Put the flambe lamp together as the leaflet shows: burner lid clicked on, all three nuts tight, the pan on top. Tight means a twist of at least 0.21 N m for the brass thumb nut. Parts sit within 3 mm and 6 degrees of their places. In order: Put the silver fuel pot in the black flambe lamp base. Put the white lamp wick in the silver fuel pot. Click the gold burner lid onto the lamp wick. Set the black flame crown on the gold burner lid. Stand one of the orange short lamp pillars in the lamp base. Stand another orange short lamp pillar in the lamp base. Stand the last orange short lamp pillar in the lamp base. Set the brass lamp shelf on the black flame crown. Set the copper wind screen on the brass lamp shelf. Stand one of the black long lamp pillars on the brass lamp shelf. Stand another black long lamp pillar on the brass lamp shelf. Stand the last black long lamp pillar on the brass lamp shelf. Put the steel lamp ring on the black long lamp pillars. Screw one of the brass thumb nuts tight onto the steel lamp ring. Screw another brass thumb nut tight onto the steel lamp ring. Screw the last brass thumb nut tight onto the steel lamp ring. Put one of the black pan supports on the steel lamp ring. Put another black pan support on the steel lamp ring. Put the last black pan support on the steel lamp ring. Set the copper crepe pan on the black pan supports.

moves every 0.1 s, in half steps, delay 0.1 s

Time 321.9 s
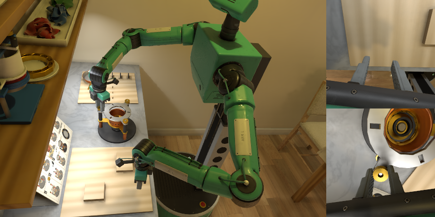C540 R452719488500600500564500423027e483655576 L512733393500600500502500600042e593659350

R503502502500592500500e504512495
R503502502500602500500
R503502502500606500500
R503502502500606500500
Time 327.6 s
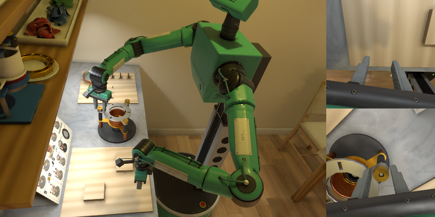C540 R452720488500600500401500514038e487666575 L512733392500600500502500600042e593659350

R500496503500396500500
R503498502500398500500
R502498501500398500500
R502498501500396500500
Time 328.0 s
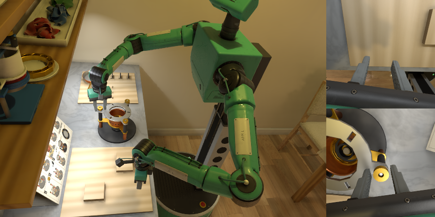C540 R452720488500600500426500433038e486662576 L512733393500600500502500600042e593659350

R502498501500396500500e492480497
R503498502498398499500
R502498504498398499500
R502498504500396500500
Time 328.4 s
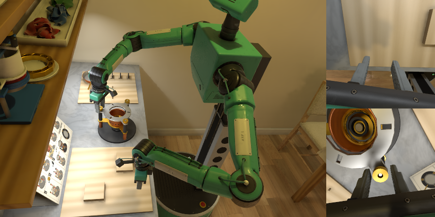C540 R452720488501600500495500400038e484658576 L512733392500600500502500600042e593659350

R502498504499396502500e495482496
R503498502499400502500
R502498501500410500500
R502498501500424500500
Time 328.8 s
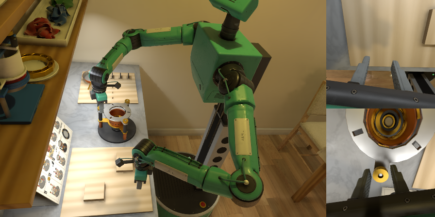C540 R453720488500600500558500419038e483655576 L512733392500600500502500600042e593659350

R502498501500446500500
R502498501500468500500
R502498501498484499500
hold
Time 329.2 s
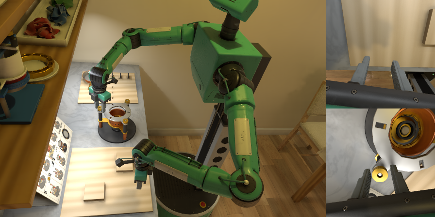C540 R452720488500600501583500444038e483654575 L512733392500600500502500600042e593659350

R502498504
R502498504500502500495
hold
R502498501500500500495
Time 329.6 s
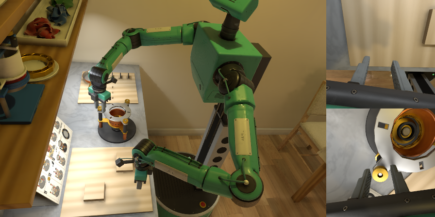C540 R452720488501600500583500445033e483654576 L512733393500600500502500600042e593659350

hold
R503498502500500500495
hold
R503498502499500502495
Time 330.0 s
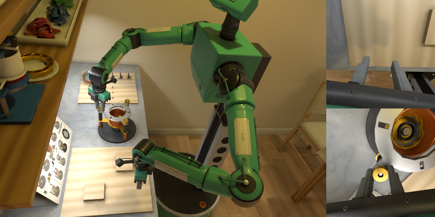C540 R452720488501600501583500445027e483654575 L512733392500600500502500600042e593659350

hold
R503498502500500500500
hold
hold
R503498502500510500500
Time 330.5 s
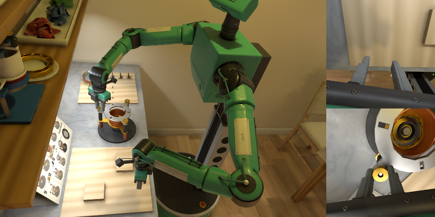C540 R452720488500600500584500445027e483654576 L512733392500600500502500600042e593659350

R503498502500526500500
R503498502500546500500
R503498502500566500500e501504496
R503498502500584500500
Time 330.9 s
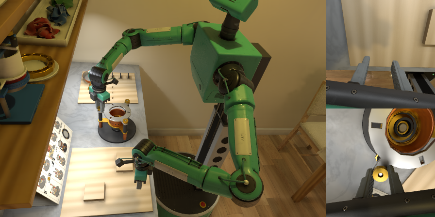C540 R452720488500600500561500421027e484655576 L512733393500600500502500600042e593659350

R503498502500596500500
R503496502500602500500
R503496502500604500500e504512495
R503496502500604500500
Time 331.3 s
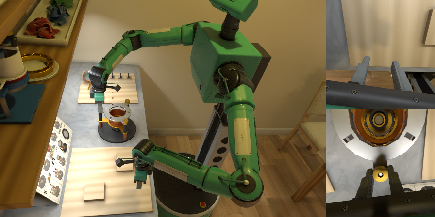C540 R452720488500600500501500400027e484658576 L512733392500600500502500600042e593659350

R504498501500606500500
R504496501500606500500
R504496501500604500500e505514494
R504496501500604500500
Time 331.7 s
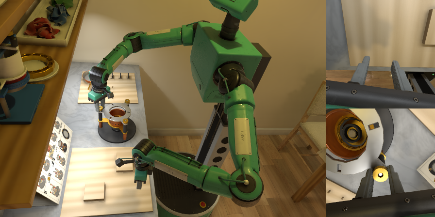C540 R452720488500600500429500429027e486661576 L512733393500600500502500600042e593659350

R504496501500604500500
R503496502500604500500
R502496501500604500500e505516494
R502496501500604500500
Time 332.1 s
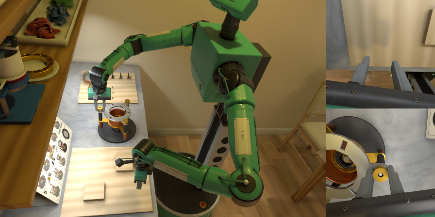C540 R452720488500600500400500500027e487666575 L512734392500600500502500600042e593659350

R502496501500604500500
R503496502500604500500
R503496502499602502500
R503496502500602500500e509518492
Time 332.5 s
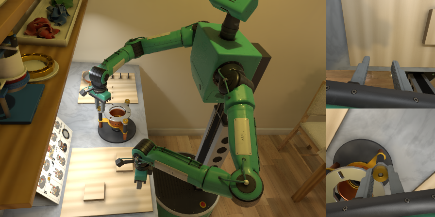C540 R452720488500600500429500571027e489671574 L512733392500600500502500600042e593659350

R503496502500604500500
R503496502500604500500
R503496502500604500500
R503496502500604500500e510522487
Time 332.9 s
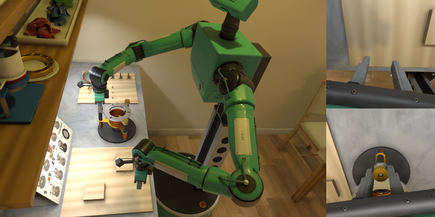C540 R452720488500600500500500600027e492676572 L512734392500600500502500600042e593659350

R503496502500602500500
R503496502500602500500
R503494502500604500500
R505494504500604500500e515522484
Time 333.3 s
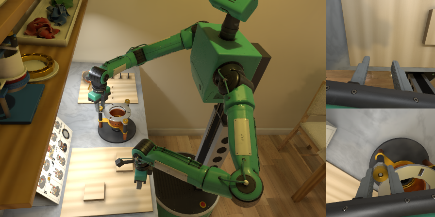C540 R452720488500600501570500571027e495682570 L512733392500600500502500600042e593659350

R505494504500600500500
R505494504500590500500
R505494504500576500500
R503494502500554500500
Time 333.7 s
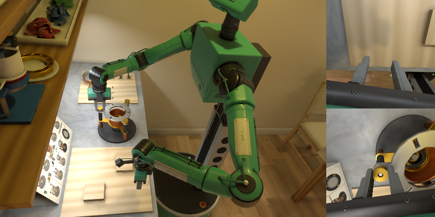C540 R452720488500600500600500507027e498687567 L512734392500600500502500600042e593659350

R503494502500532500500
R503494502500516500500
hold
hold
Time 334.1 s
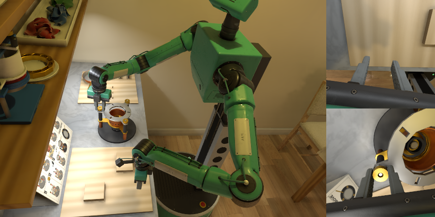C540 R452720488500600500599500485027e499689565 L512733392500600500502500600042e593659350

R505494504500498500515
R505494504500498500511
hold
hold
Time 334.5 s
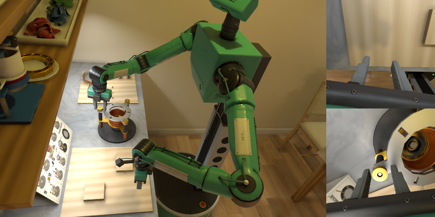C540 R453719488500600500599500486038e499689565 L513733393500600500502500600042e593659350

hold
R502500501500490500500
R502500501500476500500e489488504
R500498503500454500500
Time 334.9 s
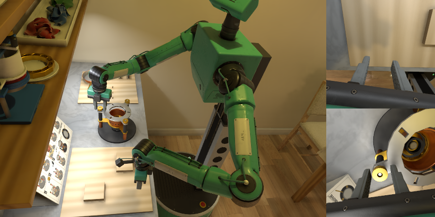C540 R453720488501600500600499491038e498688566 L512734392500600500502500600042e593659350

R502498504499434502500
R502498504499416502500
R500498503500404500500e480468513
R500498500500398500500
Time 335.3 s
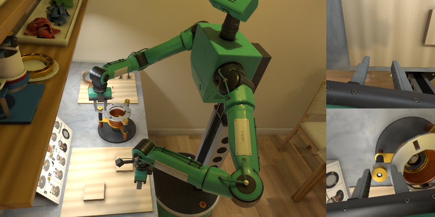C540 R452720488500600500585500553038e495683569 L512733393500600500502500600042e593659350

R500498503500398500500
R502498504500398500500
R502496504500398500500
R503498502501396498500e485468506
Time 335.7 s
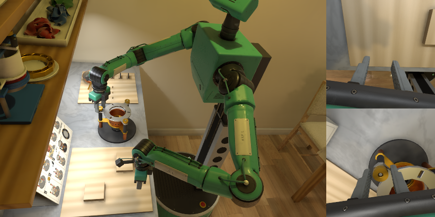C540 R452720488499600500523500597038e492677572 L512733392500600500502500600042e593659350

R502498501498396499500
R502498501498398499500
R503498502500398500500
R503498502500398500500
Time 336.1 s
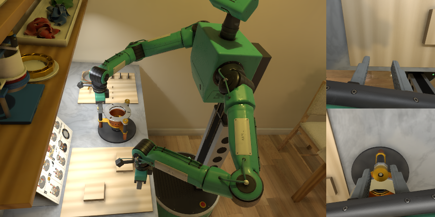C540 R452720488500600500457500590038e489672574 L512734393500600500502500600042e593659350

R502496501500396500500e489472502
R500498503500396500500
R502498504500398500500
R503498502500398500500
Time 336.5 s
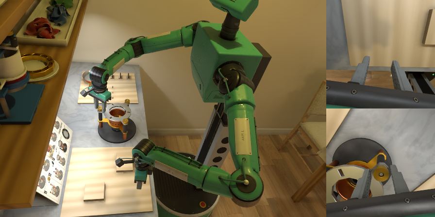C540 R452720488500600500403500524038e487666575 L512733392500600500502500600042e593659350

R502496501500396500500
R503498502500396500500e491476498
R503498502500398500500
R502498501500398500500
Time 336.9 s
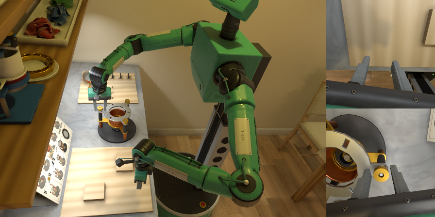C540 R452720488500600500410500456038e486662576 L512734392500600500502500600042e593659350

R503498502500398500500
R502498504498396499500
R500498503498396499500
R500498503499398502500e492480497
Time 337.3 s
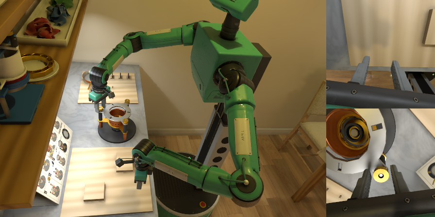C540 R452720488501600500467500406038e485659576 L512733392500600500502500600042e593659350

R503498502499398502500
R502496501500398500500
R502498501500400500500
R500498503500410500500
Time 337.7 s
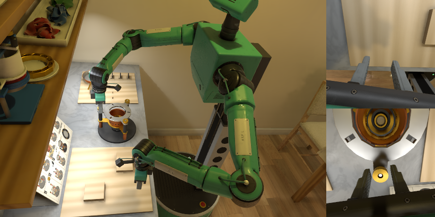C540 R452720488500600500551500414038e484655576 L512733392500600500502500600042e593659350

R502498504500424500500
R503496502500446500500
R503496502500466500500e498490496
R502498501498484499500
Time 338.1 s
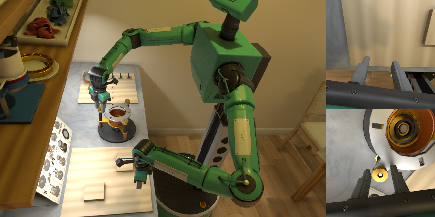C540 R452720488500600501581500441038e483653575 L512733392500600500502500600042e593659350

hold
R502498504500500500500
R502498504500500500495
hold
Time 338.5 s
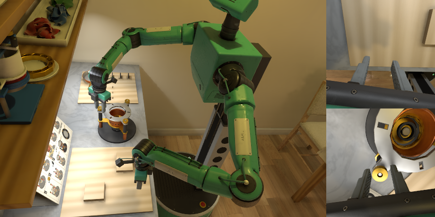C540 R452720488501600500584500445038e483653576 L512733392500600500502500600042e593659350

hold
R500498503499500502495
hold
R503498502500500500495
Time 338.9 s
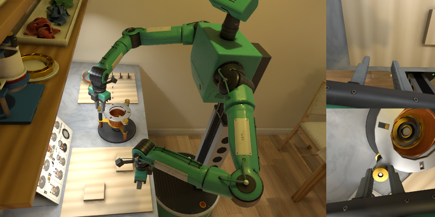C540 R452720488500600500584500445028e483653576 L512733393500600500502500600042e593659350

hold
hold
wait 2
R503498502500512500500
R503498502500526500500
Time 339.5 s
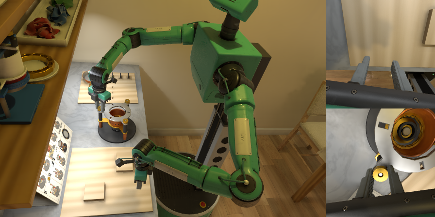C540 R452720488500600500582500442027e483653576 L512733392500600500502500600042e593659350

R503498502500546500505
R503498502500564500500
R503498502500582500500
R503498502500596500500e502510494
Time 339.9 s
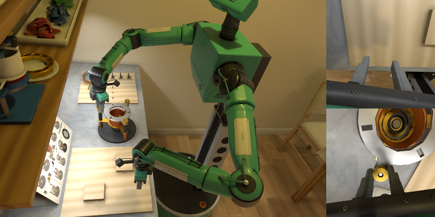C540 R452720488500600500547500412027e484656576 L512733392500600500502500600042e593659350

R503498502500602500500
R503498502500604500500
R503498502500604500500
R503498502500604500500e504512495
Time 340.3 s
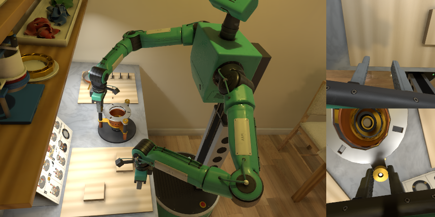C540 R452720488500600500462500408027e485659576 L512733392500600500502500600042e593659350

R503498502500602500500
R503498502500602500500
R503496502500604500500
R505496504500604500500
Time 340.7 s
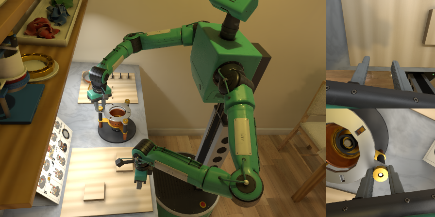C540 R452720488500600500408500462027e486662576 L512734392500600500502500600042e593659350

R503496502500604500500e505516494
R503496502500602500500
R503496502500602500500
R503496502500604500500
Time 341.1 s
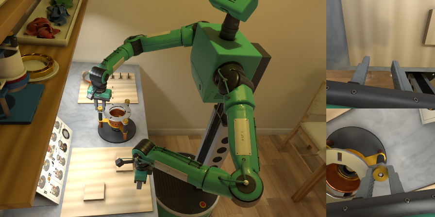C540 R452720488500600500404500529027e487667575 L512733392500600500502500600042e593659350

R503496502500604500500e508518493
R503496502500602500500
R503496502500602500500
R503496502499604502500
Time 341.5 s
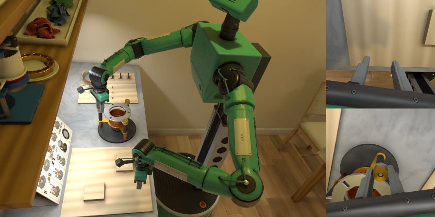C540 R452720488500600500452500588027e489671574 L512733392500600500502500600042e593659350

R503496502499604502500e510520490
R505496504500604500500
R505496504498604499500
R505496504498602499500
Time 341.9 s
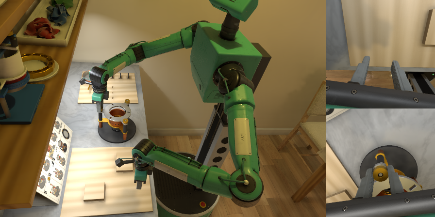C540 R452720488500600500529500596027e492677572 L512734392500600500502500600042e593659350

R505496504500602500500e511524486
R505496504500604500500
R505498504500604500500
R503498502500600500500
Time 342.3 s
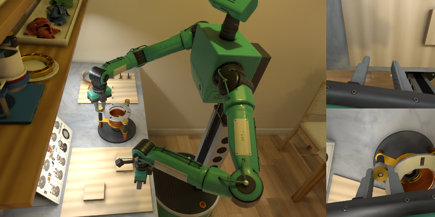C540 R452720488500600501588500547027e495683569 L512734392500600500502500600042e593659350

R503498502500590500500e513518482
R503496502500576500500
R503496502500554500500
R503496502500534500500
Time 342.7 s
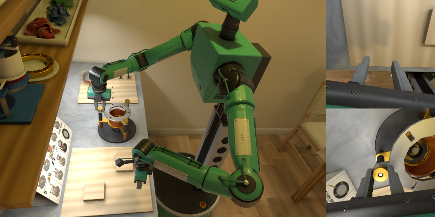C540 R452720488500600501600500493027e498687567 L512734392500600500502500600042e593659350

R503496502500516500500
hold
hold
R503496502500500500515
